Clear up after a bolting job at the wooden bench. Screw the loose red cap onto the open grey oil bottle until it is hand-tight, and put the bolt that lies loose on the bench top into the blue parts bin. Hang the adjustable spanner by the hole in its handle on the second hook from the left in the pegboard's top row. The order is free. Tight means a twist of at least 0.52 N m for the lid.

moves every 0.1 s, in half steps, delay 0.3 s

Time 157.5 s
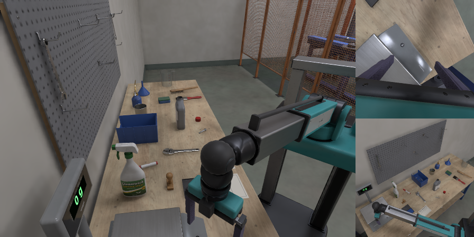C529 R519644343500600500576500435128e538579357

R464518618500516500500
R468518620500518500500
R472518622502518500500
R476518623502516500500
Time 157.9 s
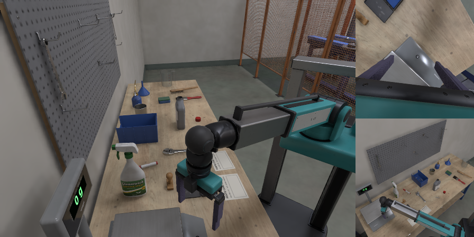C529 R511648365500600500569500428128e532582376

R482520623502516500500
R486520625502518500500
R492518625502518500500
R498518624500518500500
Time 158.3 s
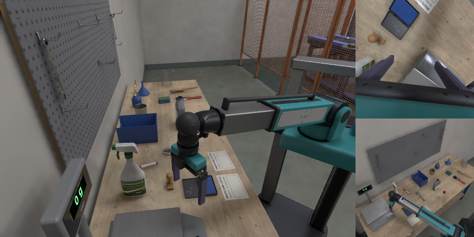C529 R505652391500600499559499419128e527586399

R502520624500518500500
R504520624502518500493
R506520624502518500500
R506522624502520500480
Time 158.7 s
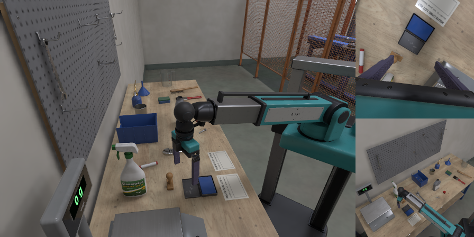C529 R504656418500600499548499412128e527590423

R502522624502520500500
R498522624502520500460
R494520622502520500500
R490522623502520500478
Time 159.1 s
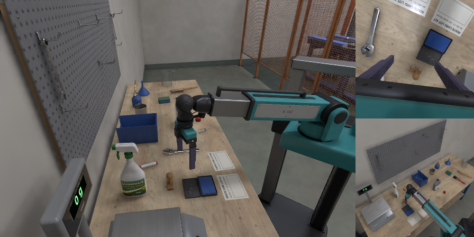C529 R505661445500600499535499406124e529594446

R488524619502520500500
R490528613502518500490
R493540596502516500500
R496556574502512500500
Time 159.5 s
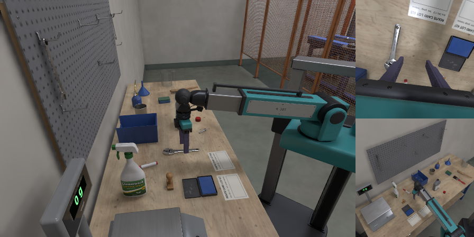C529 R504666472500600499520499402070e529598469

R498560544
R499552516502502502500
R500532502
hold
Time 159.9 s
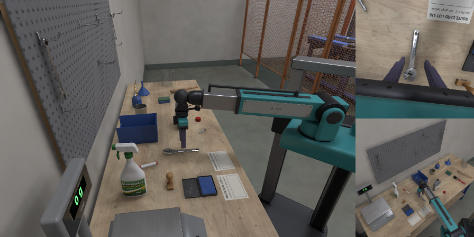C529 R502676490501600499510499400060e527605486

R500502500
hold
hold
R500510498
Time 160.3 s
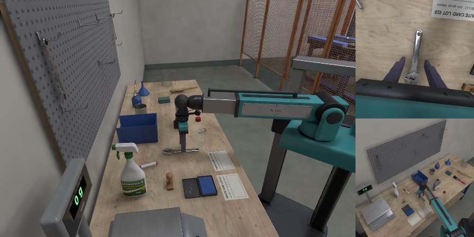C529 R502681491500600500509500400060e527612488

R500528498500498500500
R498536498
R498528498
R500514498
hold
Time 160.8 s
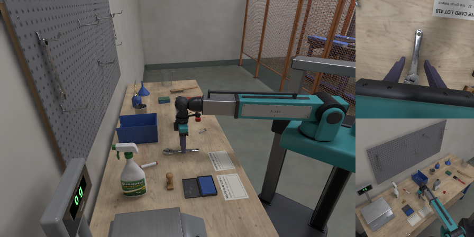C529 R502685491500600500510500401060e527614488

R500502500
R500500500500500500460
R500500500500500500460
R500500500500500500460
hold
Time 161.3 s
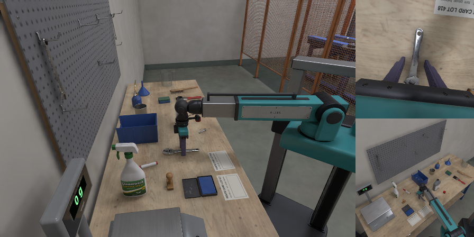C529 R502688491500600500510500401060e527618487

R500500500500500500460
R500500500500500500474
hold
hold
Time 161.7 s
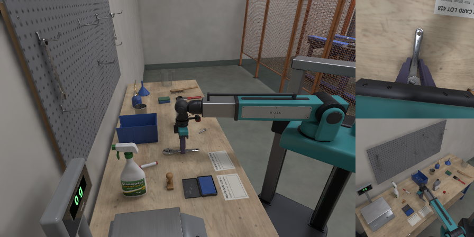C529 R502688491500600500510500401021e527618487

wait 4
R500498500
R500488500e498488500
R500472500e498472500
R500458500e498458500
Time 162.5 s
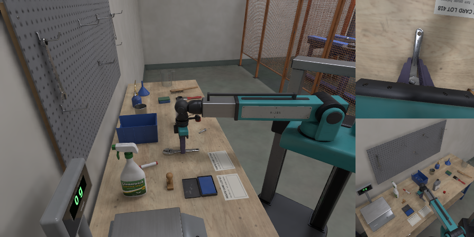C529 R502688491500600500510500401021e527618488

R500458500e500458500
R500470500
hold
hold
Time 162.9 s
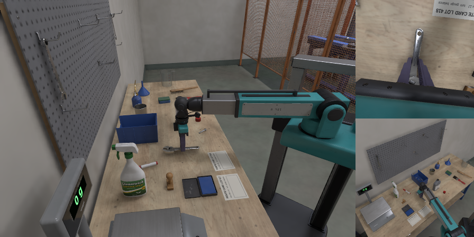C529 R502683491500600500510500401021e527612488

hold
hold
R498476498500502500500
R494454500500508502500
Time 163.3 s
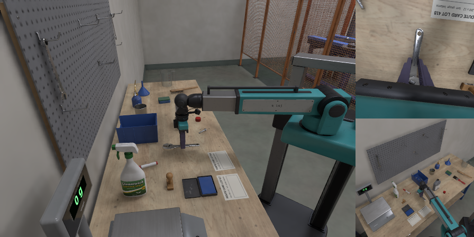C529 R502680491500600500510500401021e527609488

R486428501500526506500
R476410503499544512500
R468398504499556514500
R466398504497562514500
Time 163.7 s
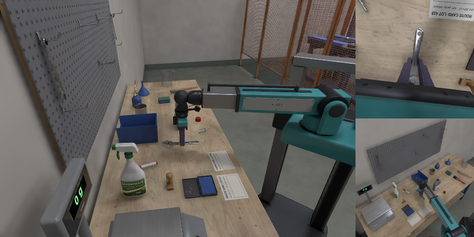C529 R501673491499600500505500400021e527605487

R466398504495564516500
R464400504491566516500
R464400504489564517500
R464400504489564517500
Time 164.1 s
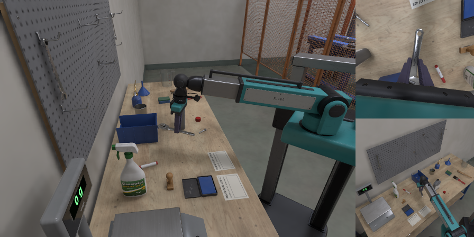C529 R495652492489599501464497407021e527588488

R466398504487564517500
R466398504485562517500
R464400504483562517500
R464400502481562517500
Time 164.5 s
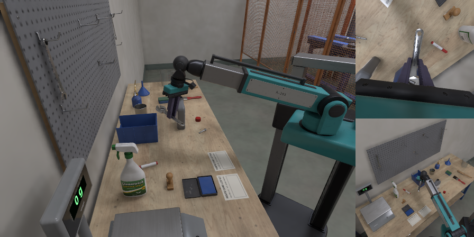C529 R487630493478598501425484435021e526571488

R464400502477560517500
R466400502477560517500
R466398504475560515500
R466398502473558515500
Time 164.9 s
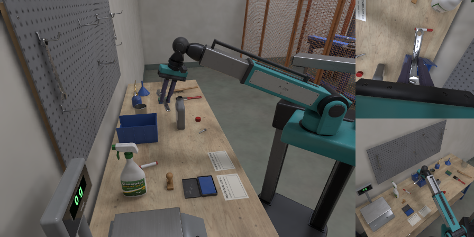C529 R480609493467594501408468478021e526554489

R466398504471558515500
R466400504469558516500
R466400502467556516500
R466398502465554516500
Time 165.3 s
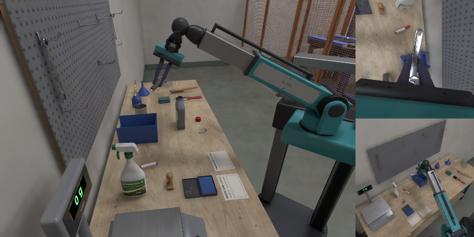C529 R472587494457590499413459526021e525537491

R466398504465554514500
R466400504463554514500
R464398502461552514500
R462398502459550512500
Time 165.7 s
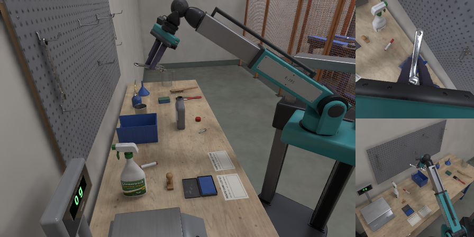C529 R465565495447585497437463569021e524521493

R458400502461546512500
R454406500464540510500
R448420497474528507500
R442436495484516505500
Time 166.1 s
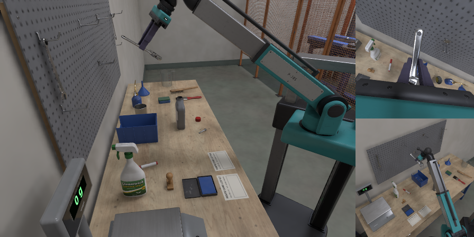C529 R457544495438578495472484595021e521505495

R448456495
R462472496498502502500
R480486497
hold
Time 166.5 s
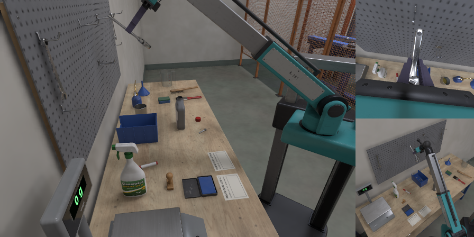C529 R445528495434575494490500600021e513492496

hold
R502498500
hold
hold
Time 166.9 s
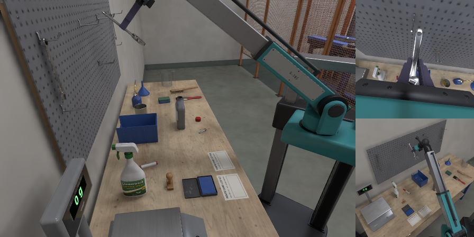C529 R441526494433574494490500600021e508489495

R493498488
R487500477
R485504471
R485506475
R487510485
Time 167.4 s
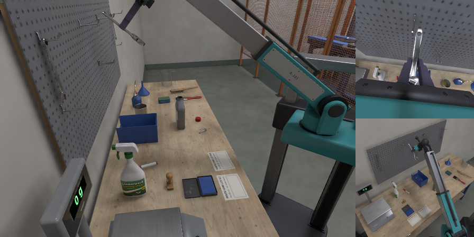C529 R441526493433574494490500600021e508489495

R490514493
R492516496
R494516498
R494514498
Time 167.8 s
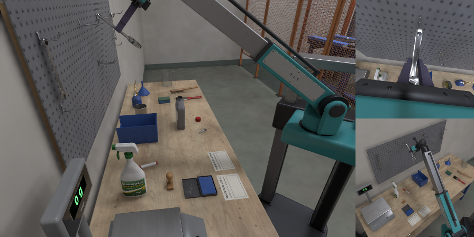C529 R437528488433574494490500600021e505490490

R494514498
R492514498498500506500
R488514499499500514500
R488514499499500518500
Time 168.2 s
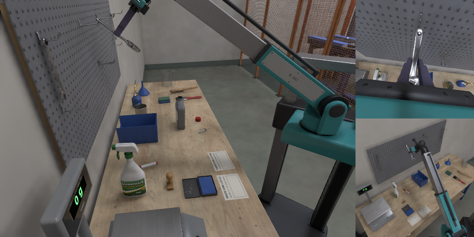C529 R436532488433574494490500600021e503493490

R488514499497500520500
R484514499497500526500
R478514497498500530500
R474514497498500532500
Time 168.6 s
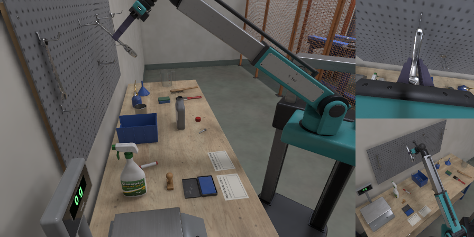C529 R433535487426567493490500600021e505501490

R474512497496500534500
R472512497496500534500
R472508497498500532500
R470508496498500530500
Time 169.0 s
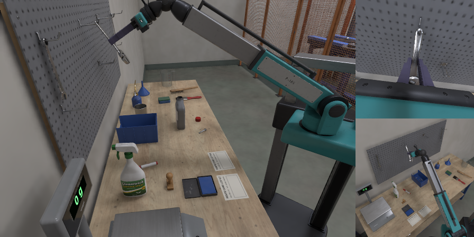C529 R428538487413548491490500600021e510515490

R468506496497500528500
R466506496497500528500
R468506498497500528500
R470502498497500526500
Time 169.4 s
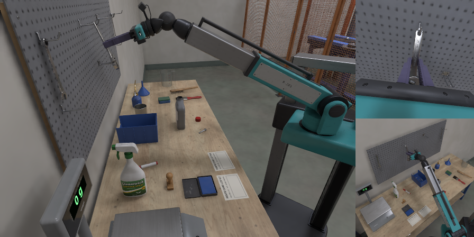C529 R421541486404526490490500600021e511531490

R476502497497500520500
R486502499499500512500
hold
R500500500
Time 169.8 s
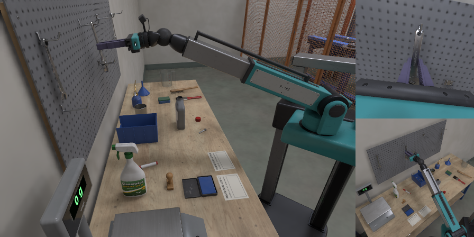C529 R414542486401507490490500600021e508545490

hold
R500500500500500500524
hold
hold
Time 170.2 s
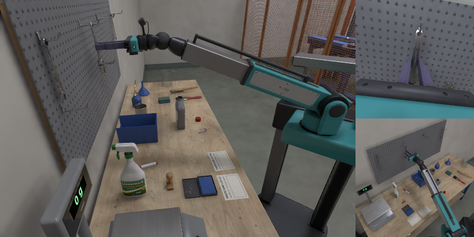C529 R413542486401503490490500600021e506548490

hold
hold
hold
hold
hold
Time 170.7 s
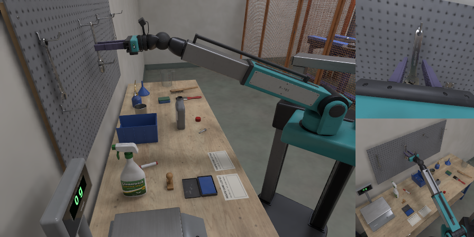C529 R413542486401503490490500600045e506548490

R518500501
R542500504
R573502510502500498500
R593508515504502496500
R599528527509504490500
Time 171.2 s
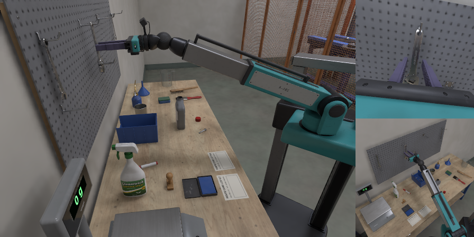C529 R416542486401503490490500600045e507548490

R598550537517506481500
R590570546523506475500
R587582552524506469500
R585590552524506467500
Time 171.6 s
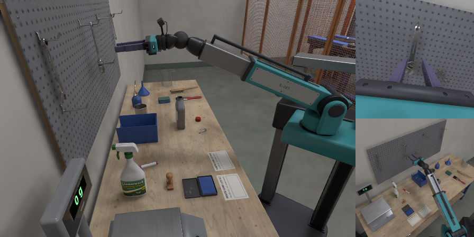C529 R436546490401509493492495600045e525549491

R585592552526506465500
R585594550526504463500
R587594548524502463500
R588594544520500461500
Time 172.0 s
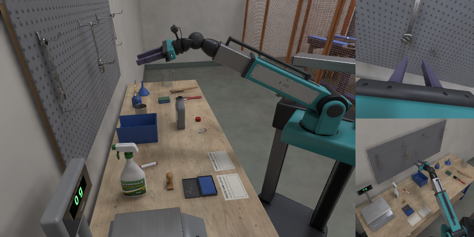C529 R455564501405531500493479598045e542552496

R590594542520498461500
R590596540518496461500
R590598538516496459500
R586598538514496459500
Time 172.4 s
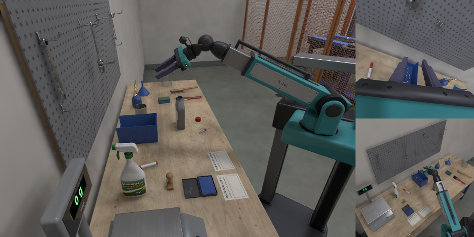C529 R474584511417554508486465593045e553555499

R584598538512494459505
R580602538510492459500
R576604540506492462500
R572606538504492462500
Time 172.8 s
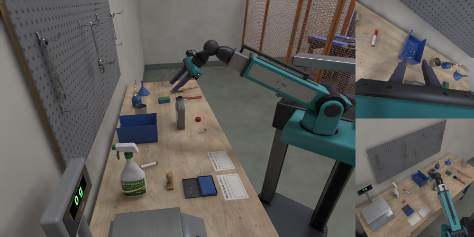C529 R493605519435575513472460588045e560561502

R570606539502492462500
R570606537500490462500
R570606535496490462500
R568606533494490464500
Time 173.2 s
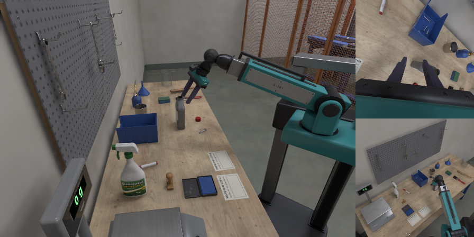C529 R509628528457589513456467584050e562571509

R566604531492488466500
R563602525492488468500
R557598521491490472500
R543594514491494480500
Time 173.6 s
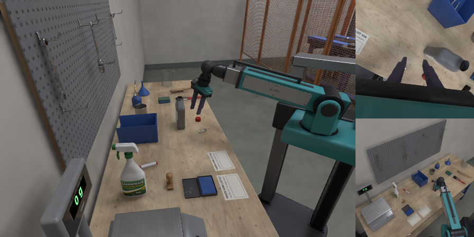C529 R524651535481598508443482580050e560584518

R529586511495496486500
R514568505498498492500
R502548502
R500526498
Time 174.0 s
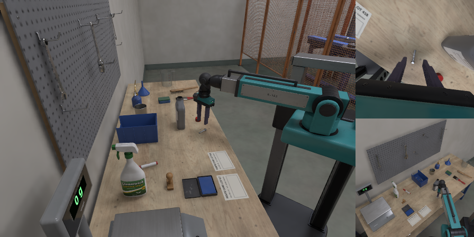C529 R535672539498600500436498577050e558601527

hold
R500500500
hold
R498502500
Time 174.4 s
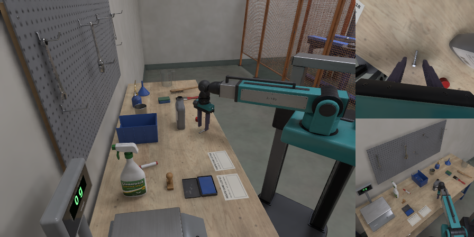C529 R536681540500600500436500576050e558610528

R498512500500504500500
R498522500500508500500
R498526500500512500500
R498526500500510500500
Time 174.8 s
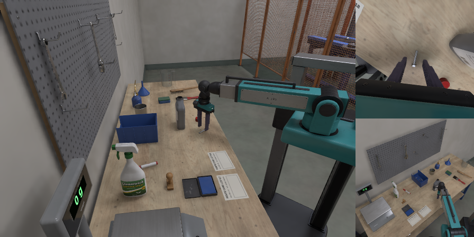C529 R536681540500600500436500577050e558610528

R498520500500506500500
R498512500
R500506500
R500502500
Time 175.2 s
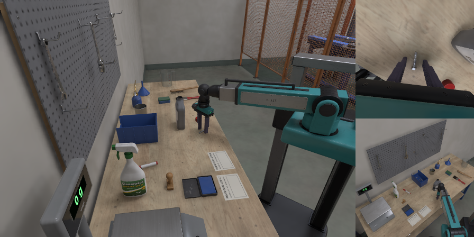C529 R536687540500600500441500581050e557615528

hold
R500500500500500500460
R500500500500500500460
R500500500500500500460
hold
R500498500500500500460
R500498500500500500474
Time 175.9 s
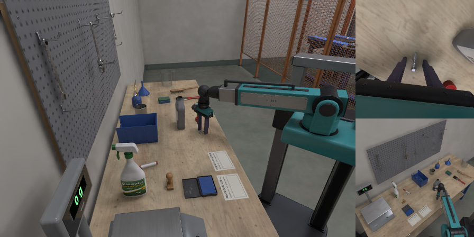C529 R535688540500600500442500581050e557616528

hold
hold
hold
hold
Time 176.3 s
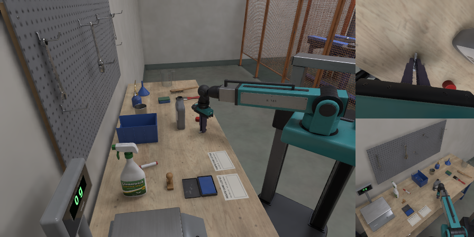C529 R535688540500600500442500581009e557616528

R500482498
R498460496
R485436489502494502500
R471424477502484504500
R454420458504474506500
